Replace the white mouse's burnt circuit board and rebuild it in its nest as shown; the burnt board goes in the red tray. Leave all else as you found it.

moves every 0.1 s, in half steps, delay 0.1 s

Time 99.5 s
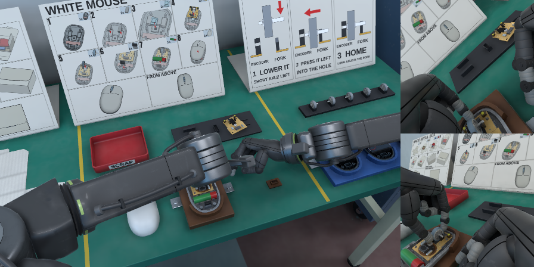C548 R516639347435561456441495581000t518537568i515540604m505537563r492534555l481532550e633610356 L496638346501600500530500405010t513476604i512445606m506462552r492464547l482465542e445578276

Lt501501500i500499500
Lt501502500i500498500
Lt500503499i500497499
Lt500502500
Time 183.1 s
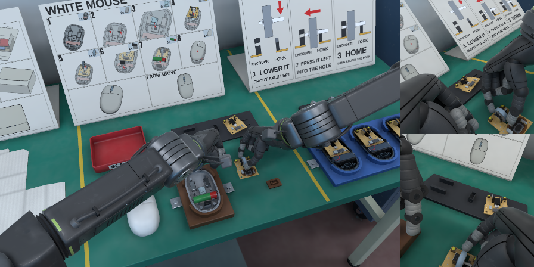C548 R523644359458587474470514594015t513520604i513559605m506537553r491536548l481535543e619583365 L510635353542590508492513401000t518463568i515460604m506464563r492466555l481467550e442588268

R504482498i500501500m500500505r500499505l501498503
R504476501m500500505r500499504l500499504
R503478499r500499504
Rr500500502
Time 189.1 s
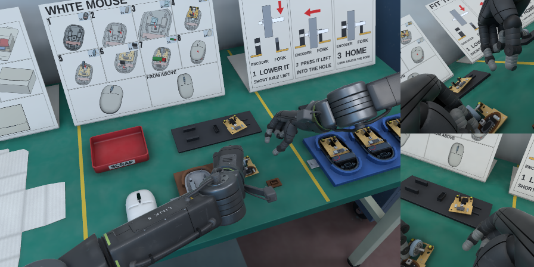C548 R538637364459588475471514595017t513519604i513560605m506537562r491534556l482533550e637579360 L520646355524591535504535406000t518463568i515458605m506464563r492466555l481467550e449608274

L502512501i500505498
L502510497496500499500
L502506494
L501502498
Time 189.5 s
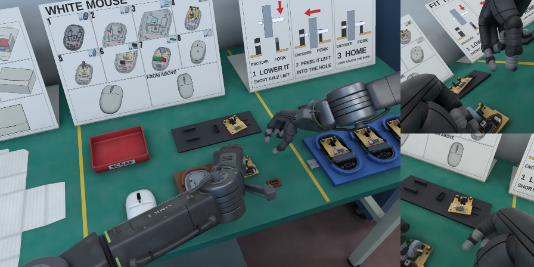C548 R539637365459588474471514595017t513519604i513560605m506537562r491534556l482533550e637579360 L520646355524591534504534406000t518463568i515461604m506464563r492466555l481467550e449608274

R500500500 L501496498i501504498
L501492498i501505498
L501486496i501505498
L493478495i500500501
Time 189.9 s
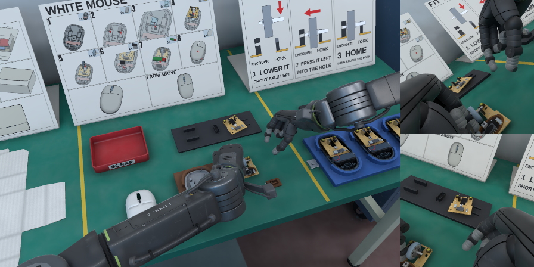C548 R538637365459588474471514595017t513519604i513560605m506537562r491534556l482533550e637579360 L520646355525591533504533406000t518463568i515463603m506464563r492466555l481467550e449607274

L486472493i499496502
L486478495
Li499497501
hold
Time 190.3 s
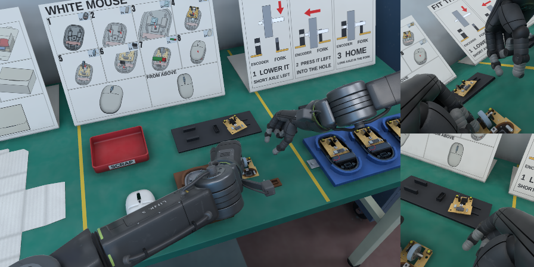C548 R538637365459588474471514595017t513519604i513560605m506537562r491534556l482533550e637578360 L519642355525591533504533406000t518463568i515462604m506464563r492466555l481467550e447605273

hold
R486500495t500501500i500499500 L489490495495504497500
R471500492498500499500t500504500i500497500 L478482490488510492500
R459502489t500501500i500499500 L466476489484512489500
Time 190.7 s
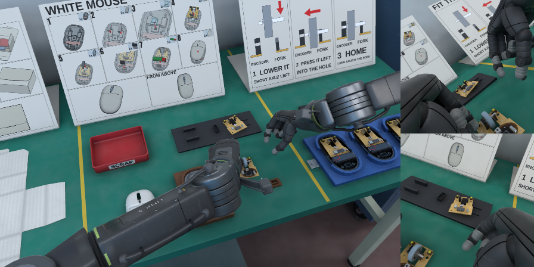C548 R538637365459587474471514595016t513519604i513559605m506537562r491534556l482533550e637578360 L518641354526591531503532405000t518463568i514460605m506464563r492466555l481467550e447604273

R457504488t500504499i500497499 L462474488482514488500e475436476
R461504486t500499500i499500500 L461474490480514486500
R464504485 L464472489482514488500
R464504485i500501501 L465472488480512486500
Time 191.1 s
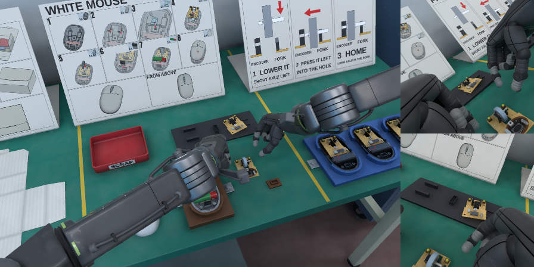C548 R530638363460588474471515594013t513522604i513558605m506537562r491534556l482533550e629579363 L511637352535592519497521402000t518463568i514460605m506464563r492466555l481467550e443594268

R466504486 L466472489484512489500
R474502489 L477480491487508491500
L486488495
hold
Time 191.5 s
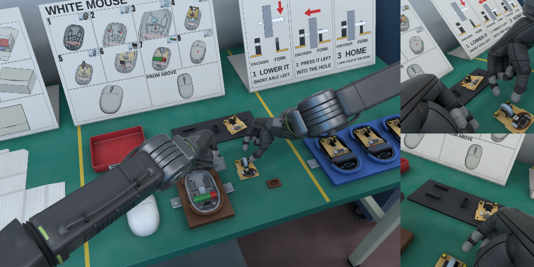C548 R525639361460588474471515594015t513521604i513559606m506537562r491534556l482533550e622579364 L506633350541591508492513401000t518463568i514460605m506464563r492466555l481467550e441586265

L501498498
hold
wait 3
L504500498
hold
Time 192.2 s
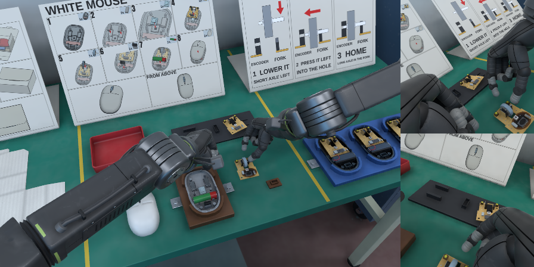C548 R525639361459588474471515594015t513521604i513558606m506537562r491534556l482533550e622579364 L506632350542591508492512401000t518463568i514460605m506464563r492466555l481467550e440585265

hold
L501500498
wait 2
R499502494502502501500t500497500i500502500 L487500494501500496500
R497504493502504501500 L475500490500500493500
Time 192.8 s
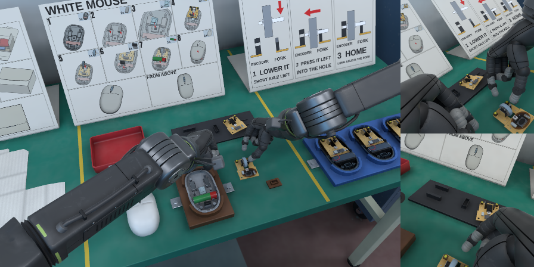C548 R525639361459588474471515594015t513521604i513558606m506537562r491534556l482533550e622579364 L507633350542591508492512401000t518463568i514460605m506464563r492466555l481467550e440585265

R497506491502506501500 L464500485502500489500
R496508492 L460500484502500489500
R497508491500506500500 L460502484501500488500
R497508491 L460504484500500490500
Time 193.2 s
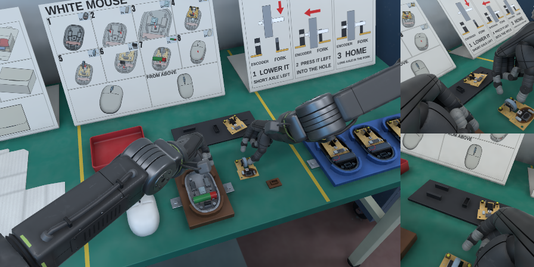C548 R524640360458587475473514595018t513518604i513560606m506537562r491534556l482533550e621581365 L502633348546588508493513401000t518463568i514460605m506464563r492466555l481467550e439585259

R497508493500504500500 L461504486500498490500
R498510496 L461504486501498488500
R499510497 L461502486501498488500
R501510498 L460502484501500488500
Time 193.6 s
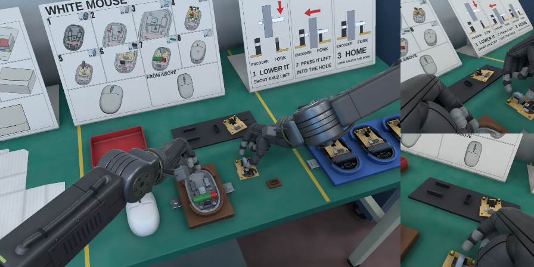C548 R523642359458587476475514596018t513518604i513560606m506537562r491534556l482533550e619582365 L495633346552585509494514401000t518463568i514460605m506464563r492466555l481467550e438586253

R501510498 L459500486500500490500
R501510498 L463500487500500490500
R501508498 L472500491
hold
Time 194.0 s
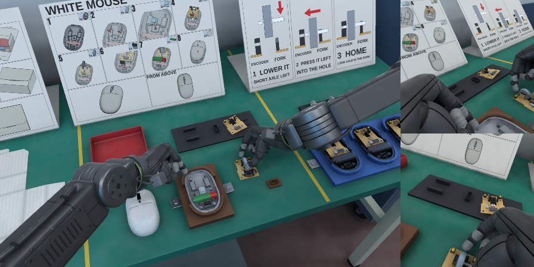C548 R523643359458588476475514596018t513518604i513560606m506537562r491534556l482533550e619583365 L488634344557581509495514401000t518463568i514460605m506464563r492466555l481467550e437589247

L497500498501500498500
hold
L503498499
hold
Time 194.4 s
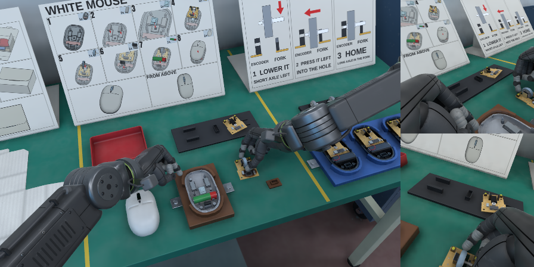C548 R523644359458588476475514596018t513518604i513560606m506537562r491534556l482533550e618583365 L486634343559580509496514401000t518463568i514460605m506464563r492466555l481467550e437590246

hold
R500498500t500505500i500494500
hold
R499498502t500505500i500494500
R500498500t500504500i500493500
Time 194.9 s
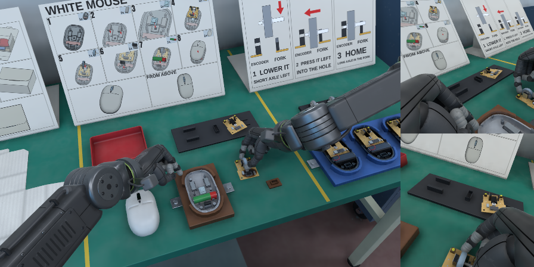C548 R523644359458588476475514596012t513522604i513556606m506537562r491534556l482533550e618583365 L486634343559580509496514401000t518463568i514460605m506464563r492466555l481467550e437590246

Rt500501500i500496499
Rt500507498i501492497m500500499r500500499
Rt501513496i502488495m500500497r500500497l501500498
Rt501515496i502488496
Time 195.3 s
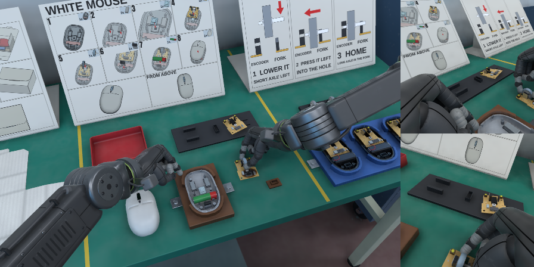C548 R523644359458588476475514596011t513522605i513553605m506537561r491534555l482533550e618583365 L486634343559580509496514401000t518463568i514460605m506464563r492466555l481467550e437590246

Ri502487496m500500497
Rm500500497r500500498l501500498
Rr500500498
Rm500500497r500500498l500500498
hold
R503498499m500500498r500500498l500500498
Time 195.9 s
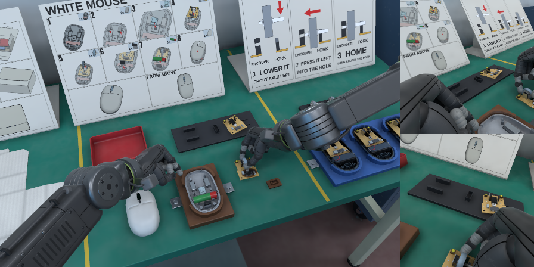C548 R523644359458588476475514596010t513523604i513553605m506537556r491534551l483533546e618583365 L486634343559580509496514401000t518463568i514460605m506464563r492466555l481467550e437590246

R503492499m500500498r500501498l500501498
R501484498
R501478498
R499476497m500501499r500501498l500501499
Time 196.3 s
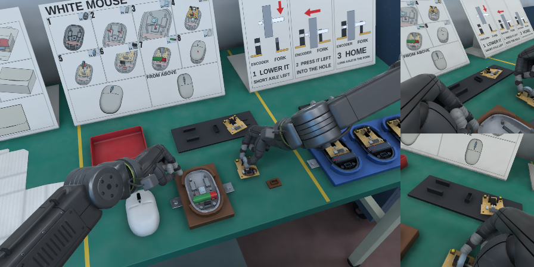C548 R523642359458587476475514596010t513523604i513553605m506537554r492534549l482534544e618583365 L486634343559580509496514401000t518463568i514460605m506464563r492466555l481467550e437590246

R496476495497498501500
R491474492496496499500e490476500
R487470491494496498500 Le499494504
R484470489494494498500
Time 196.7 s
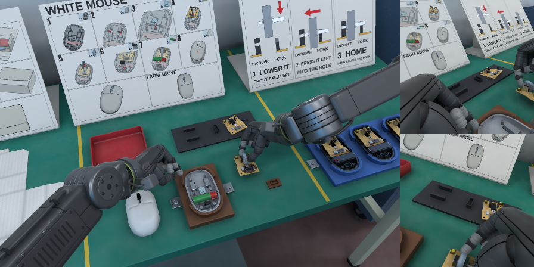C548 R522638358458587474474516595010t513523604i513553605m506538553r492535547l482534543e618580365 L486634343559580509496514401000t518463568i514460605m506464563r492466555l481467550e437590246

R484470489494494498500
R480472486494494498500
R468480483
R452488474
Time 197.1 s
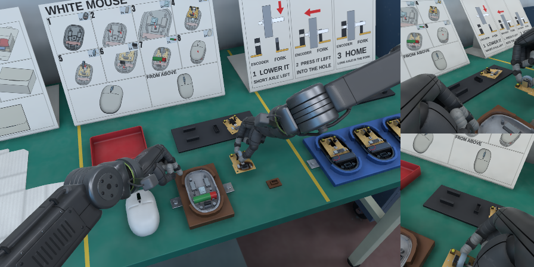C548 R519634356460587470471519594010t513523604i513553605m506538553r492535547l482534543e616576365 L486634343559580509496515401000t518463568i514460605m506464563r492466555l481467550e437589246

R441494469
R436496463
R435496465
R436498466
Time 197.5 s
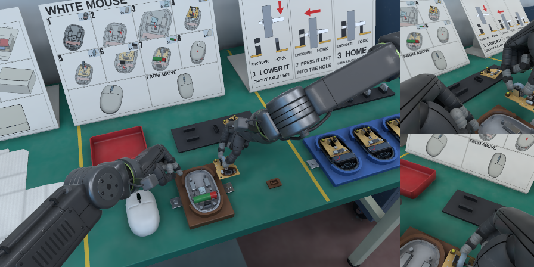C548 R509633351461587469471520594010t513523604i513553605m506538553r492535547l482534543e605576366 L486634343559580509496514401000t518463568i514460605m506464563r492466555l481467550e437589246

R449500472
R460502480
R470504487
R474506492
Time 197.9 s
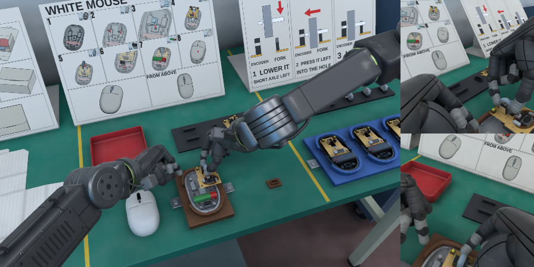C548 R500633347461587469471520594010t513523604i513553605m506538553r492535547l482534543e594576365 L486634343559580509496514401000t518463568i514460605m506464563r492466555l481467550e437589246

R485508494
R492510497
R501510498
R503510499
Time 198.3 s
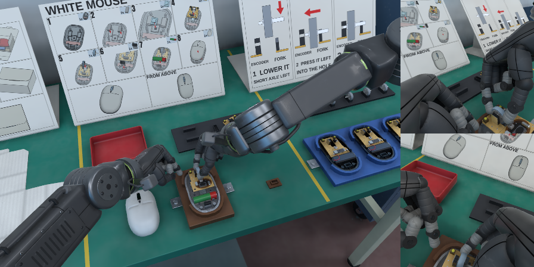C548 R496635346461587469471520594010t513523604i513553605m506538553r492535547l482534543e590577364 L486634343559580509496514401000t518463568i514460605m506464563r492466555l481467550e437589246

R503506499
hold
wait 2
R502500501502500501500
R502502501504500501500
